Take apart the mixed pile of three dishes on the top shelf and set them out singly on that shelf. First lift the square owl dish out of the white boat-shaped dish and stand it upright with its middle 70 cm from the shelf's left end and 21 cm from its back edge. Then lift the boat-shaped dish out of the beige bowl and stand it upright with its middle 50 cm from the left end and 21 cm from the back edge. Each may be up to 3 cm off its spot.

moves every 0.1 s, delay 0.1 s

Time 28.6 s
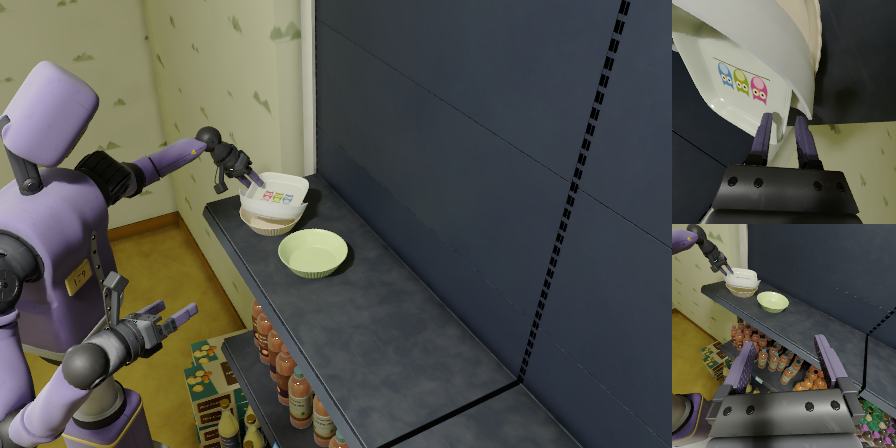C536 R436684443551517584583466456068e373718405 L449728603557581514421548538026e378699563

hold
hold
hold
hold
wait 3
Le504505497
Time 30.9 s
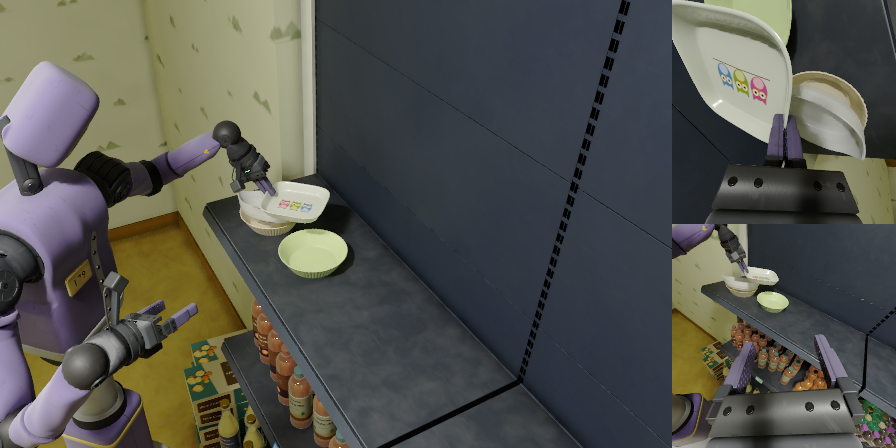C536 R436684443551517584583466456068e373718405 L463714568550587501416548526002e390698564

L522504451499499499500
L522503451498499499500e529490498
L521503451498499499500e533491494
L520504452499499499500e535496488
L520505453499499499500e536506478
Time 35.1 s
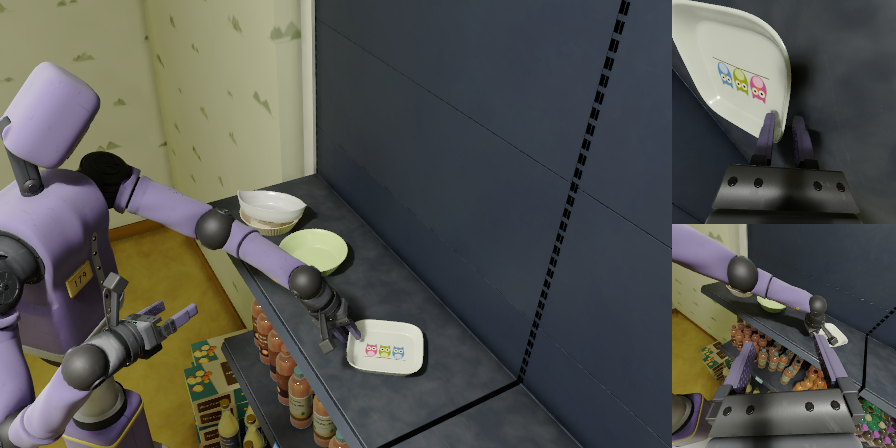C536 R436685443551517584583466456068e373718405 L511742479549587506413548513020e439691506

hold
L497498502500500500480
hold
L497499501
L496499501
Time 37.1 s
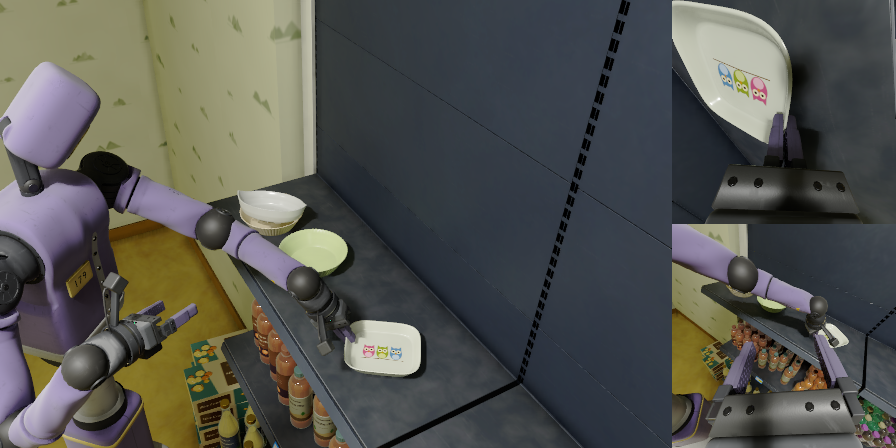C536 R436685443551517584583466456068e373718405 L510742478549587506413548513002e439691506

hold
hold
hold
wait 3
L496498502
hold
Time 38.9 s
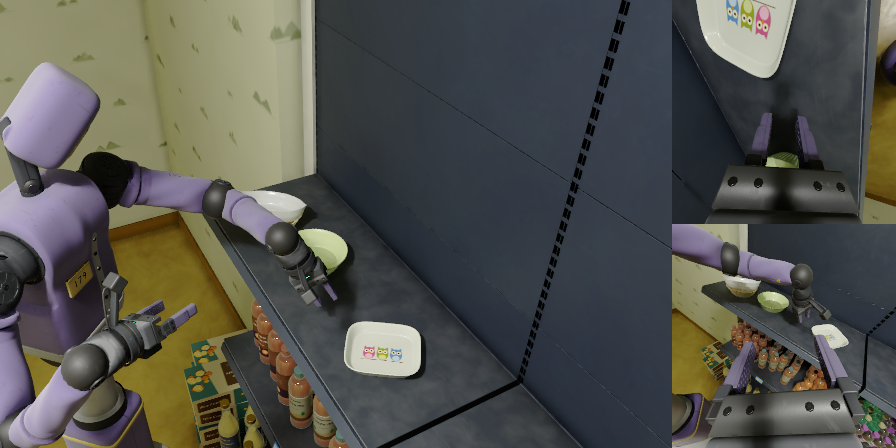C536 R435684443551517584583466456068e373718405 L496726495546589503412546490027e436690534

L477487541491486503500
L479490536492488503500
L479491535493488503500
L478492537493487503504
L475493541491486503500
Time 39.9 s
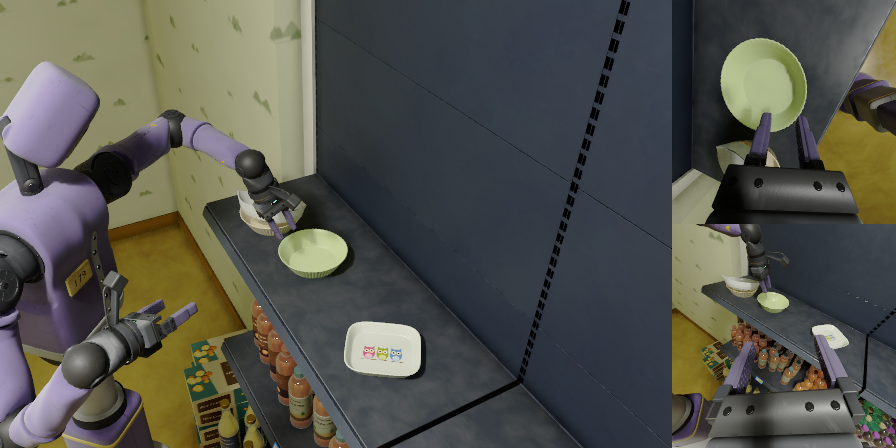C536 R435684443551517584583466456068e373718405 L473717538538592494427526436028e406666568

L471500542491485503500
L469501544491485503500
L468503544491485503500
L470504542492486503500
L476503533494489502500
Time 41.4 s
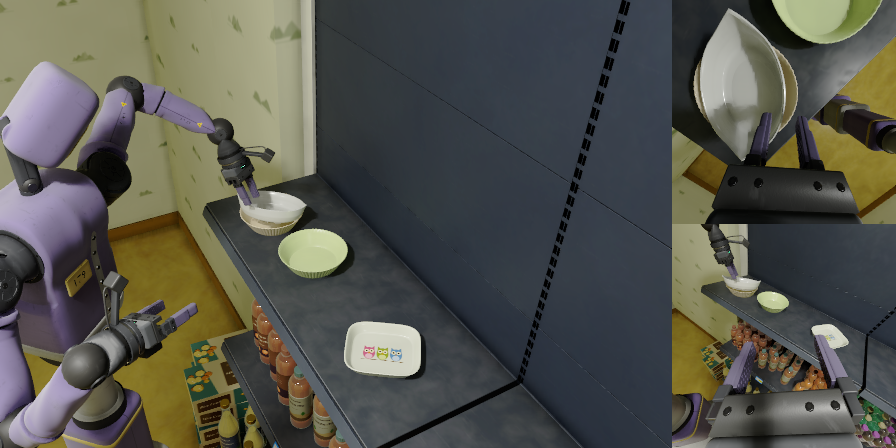C536 R436684443551517584583466456068e374718405 L450720573536592485458502409028e384648570

L505516496497499495500
L506516495498500497500
L505513496500500498500
L502506498
hold
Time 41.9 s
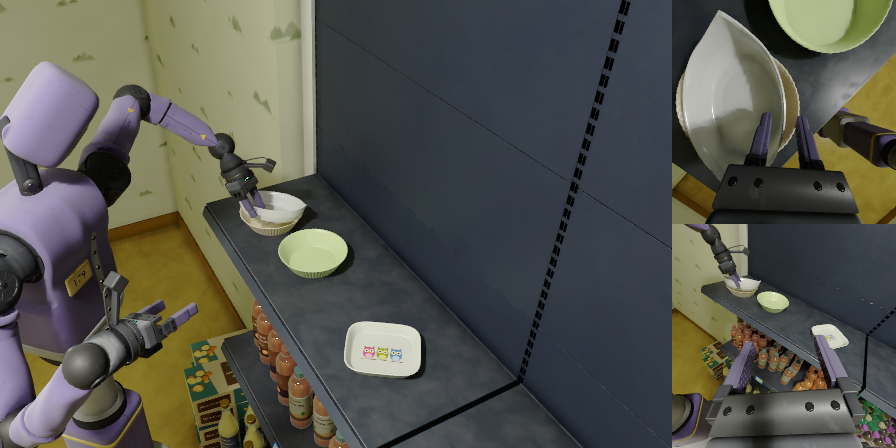C536 R436684443551517584583466456068e374718405 L454728571544588481459501409028e387654571

L498499499500500500500
L498499499500500500472
hold
hold
hold
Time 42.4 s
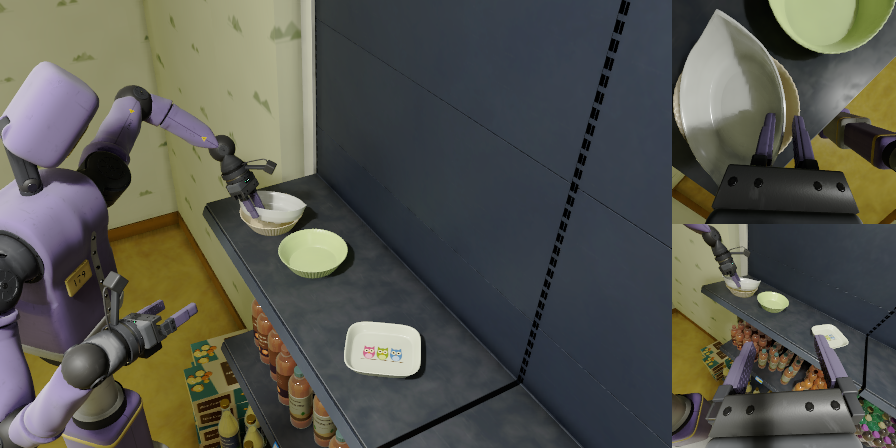C536 R436684443551517584583466456068e374718405 L454728571544588481459501409012e387654571

hold
hold
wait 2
L499500498
L500500497
hold
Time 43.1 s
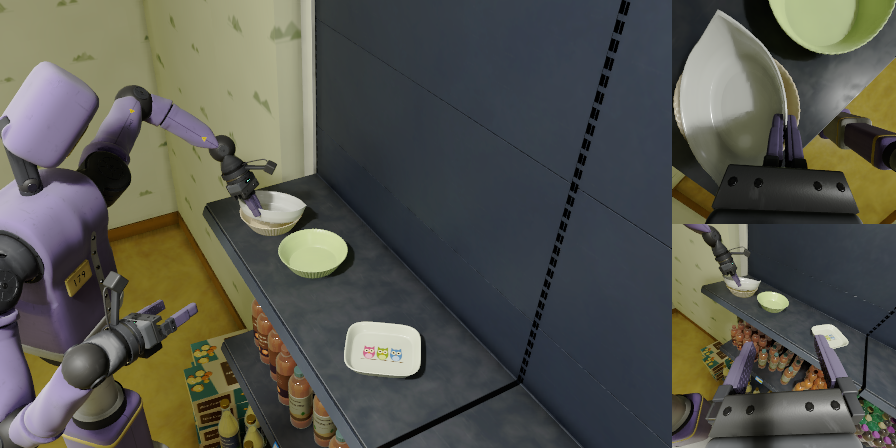C536 R436684443551517584583466456068e374718405 L454728571544588482459501409003e388654571

hold
L499498498
L500488500502500499500
L503477503506500497500
L507474504511500495500
L513476501515499494500e507481494
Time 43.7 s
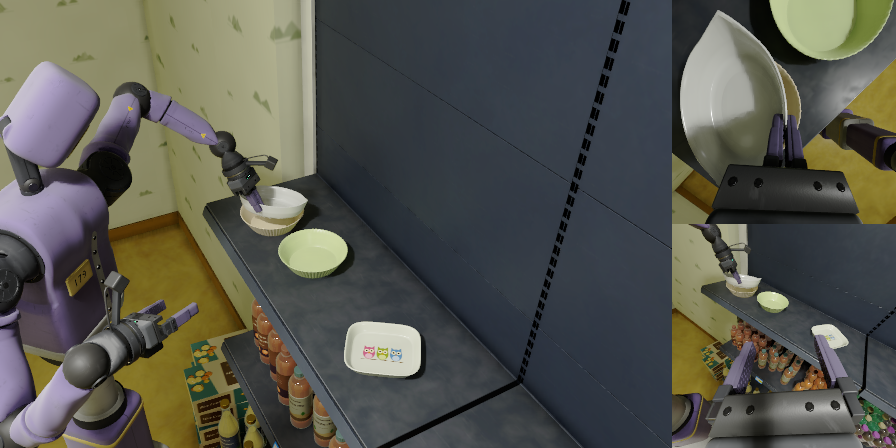C536 R436684443551517584583466456068e374718405 L455724571545588485459505409003e387651570

L525484487512495496500e523485493
L535493471507493497500e534497494
L538500463503492498500
L537502461501491498500
L535502460500491498500
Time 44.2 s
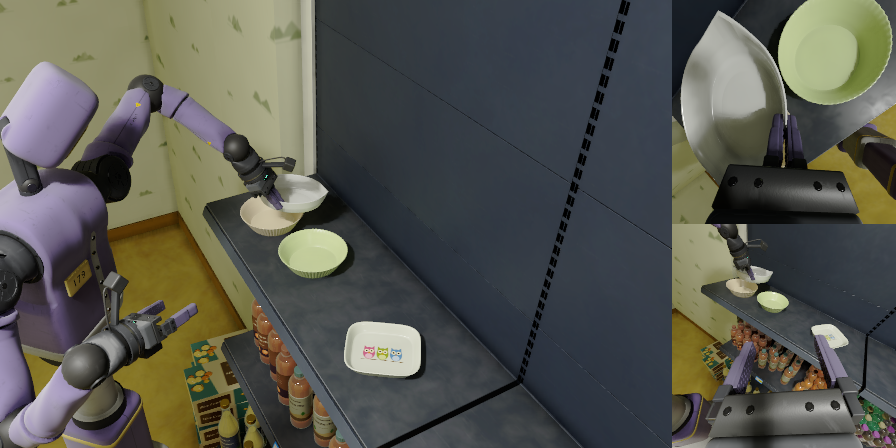C536 R436685443551517584583466456068e374718405 L471717562550586505468524408003e399648568

L531502461500491498500e530580495
L528503460500490499500e535581479
L526503455499490500500
L525502449500491500500
L523503447501492499500
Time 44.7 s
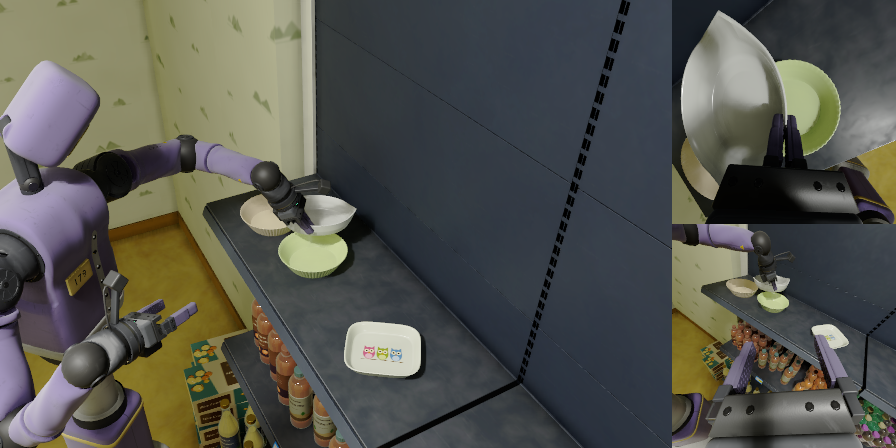C536 R435684443551517584583466456068e373718405 L489719540549586515487524404003e417683561

L519503447500492499500
L515502447500492500500
L513502447500492500500e529499450
L512503447500493500500e526489452
L511509451501493500500e522485452
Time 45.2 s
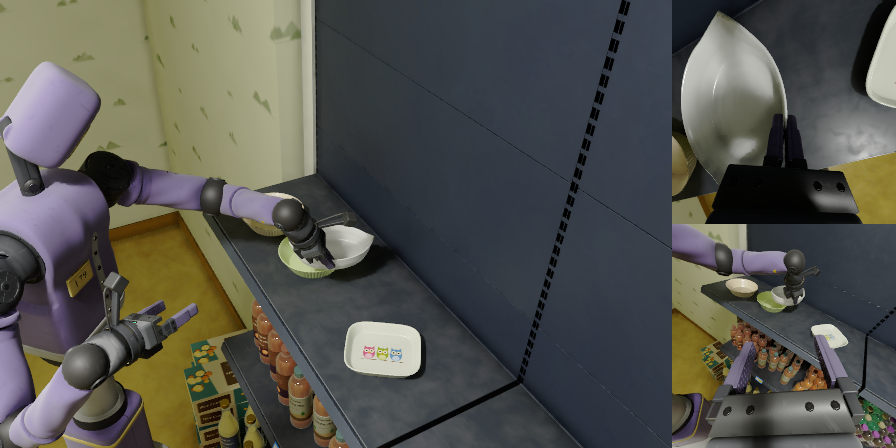C536 R436685443551517584583466456068e373718405 L500722512546586523504524403003e434692535

L509515457501494500500e515487454
L505518472500497499500e508493467
L501519488500499499500e503498481
L498512497e501499489
hold
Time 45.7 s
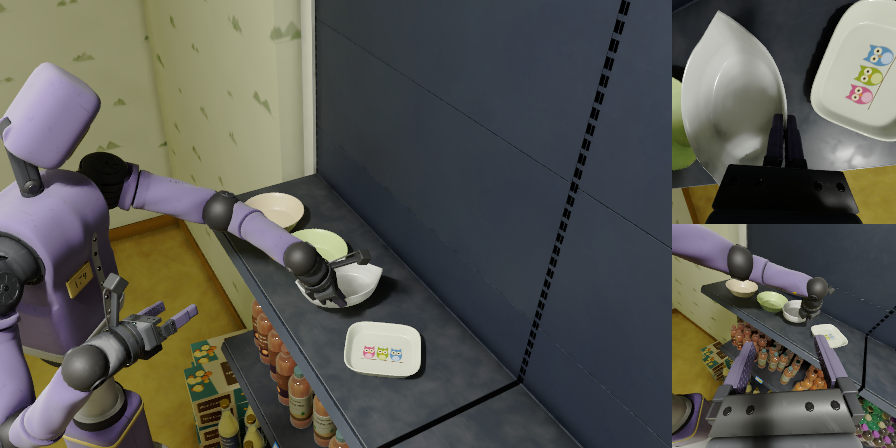C536 R436685442551517584583466456068e373718405 L506731494544586528513524404003e441688517

L497499501
hold
L498500500
L498506501500500499500
L498511503499500499500
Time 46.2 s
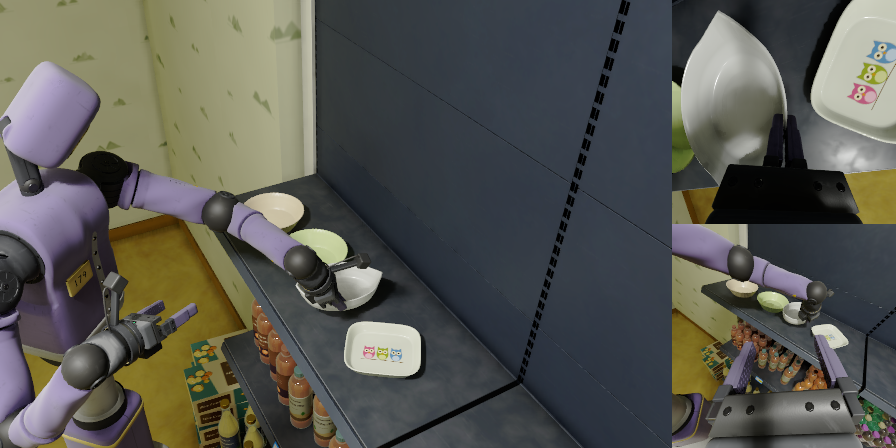C536 R436685443551517584583466456068e373718405 L506733494544586527513524404003e441688517

L498511503
L497509502499500499517
L497505501
hold
hold
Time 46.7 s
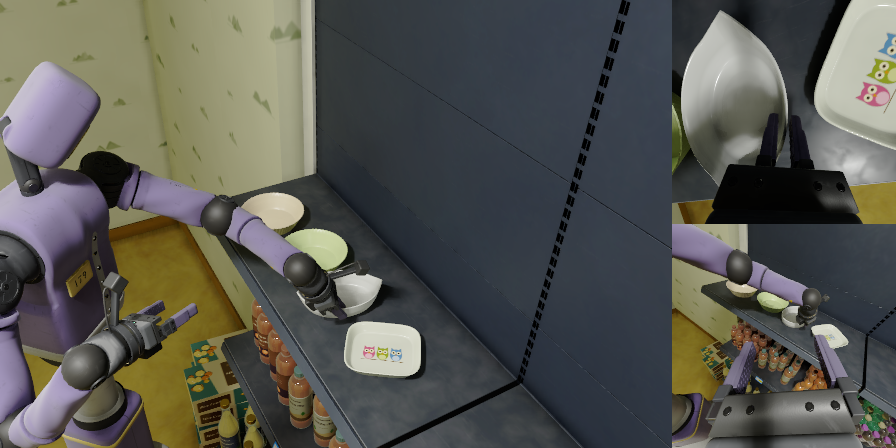C536 R436684443551517584583466456068e373718405 L506738495545585526513522403019e440690517

L498499500
hold
hold
hold
L497499501
L496497500500500500504
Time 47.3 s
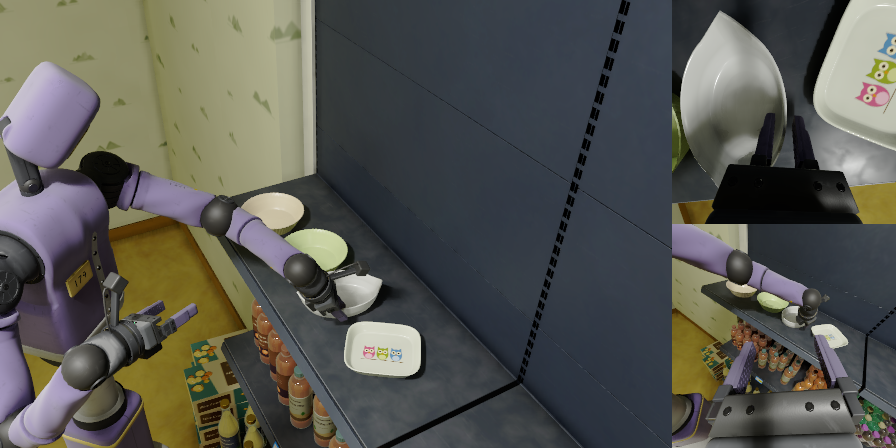C536 R436685443551517584583466456068e373718405 L506738495545585526513522403020e440690517

L491487497
L484475496500500500527
L475468501
L469467508500500501530
L472473512
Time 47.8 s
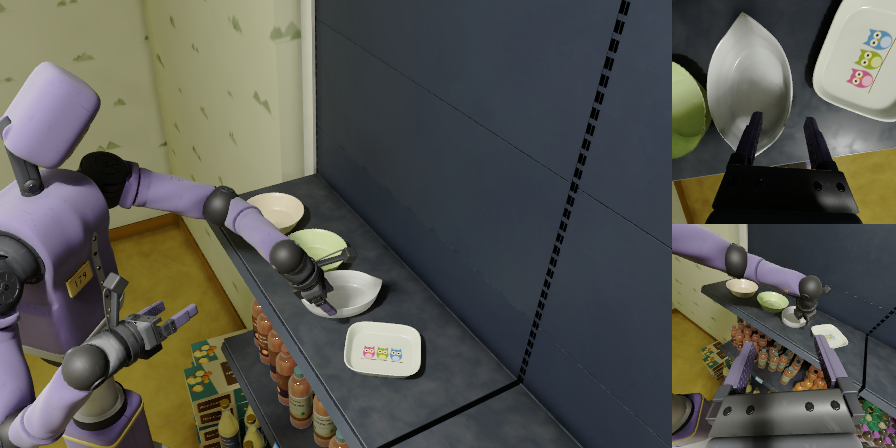C536 R436685443551517584583466456068e373718405 L498727494545585526513522403055e440689523

L479481511
L488491507e500494508
hold
L498499500
hold
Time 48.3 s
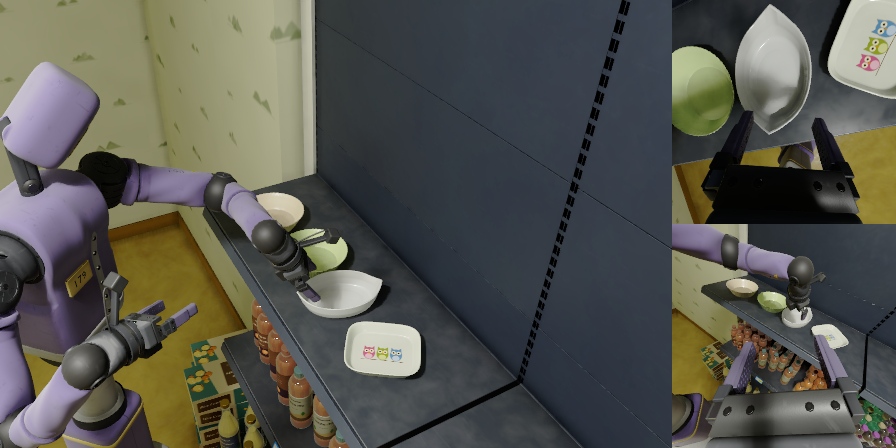C536 R436684443551517584583466456068e373718405 L491721498545586526513522403068e438686532

hold
hold
hold
hold
hold
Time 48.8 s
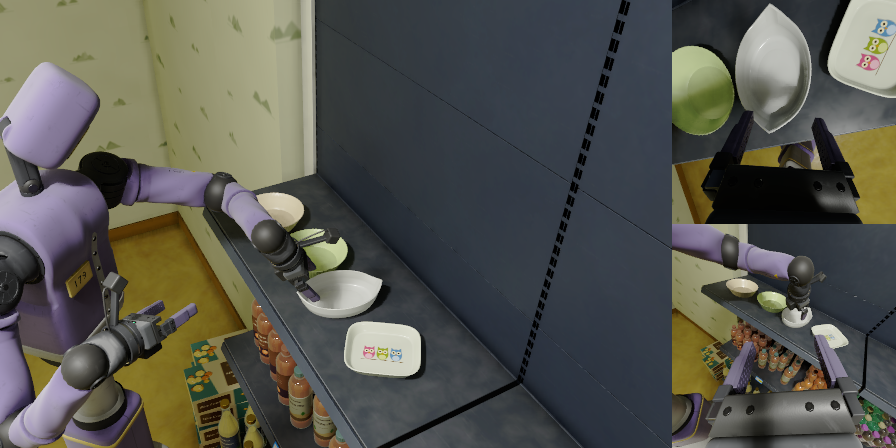C536 R436684443551517584583466456068e373718405 L491720498544586526513523403068e438686532

hold
hold
hold
hold
hold
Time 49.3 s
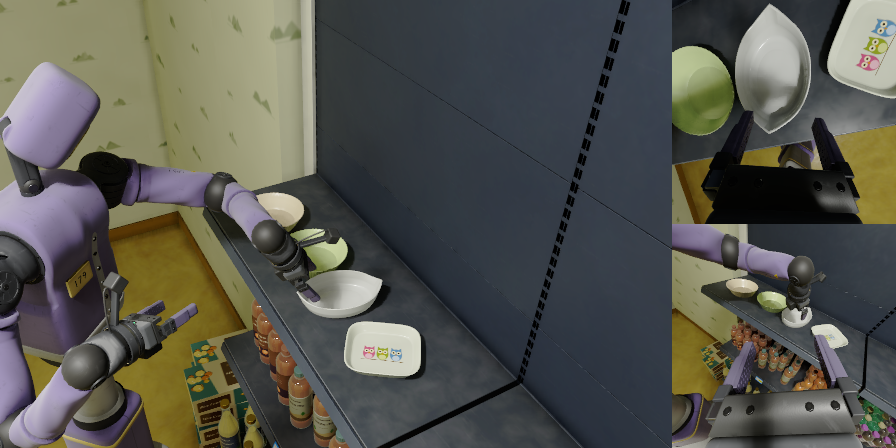C536 R436685443551517584583466456068e373718405 L491721498544586526513523403068e438686532

hold
hold
hold
hold
hold
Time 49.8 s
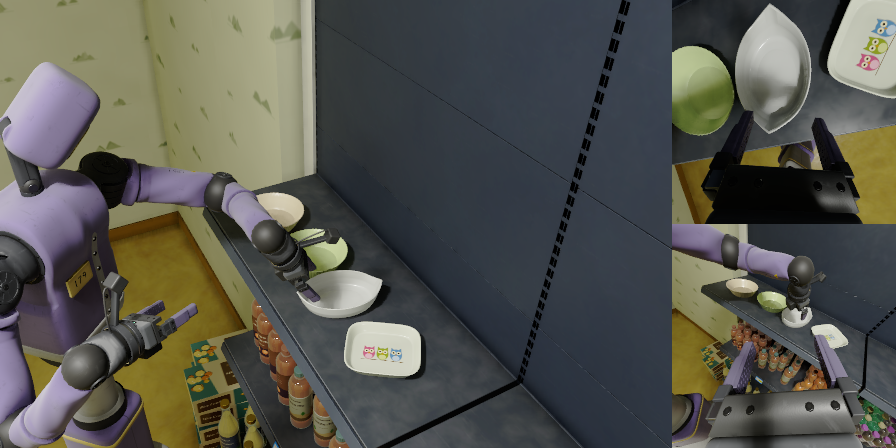C536 R436684443551517584583466456068e373718405 L491721498544586526513523403068e438686532

done
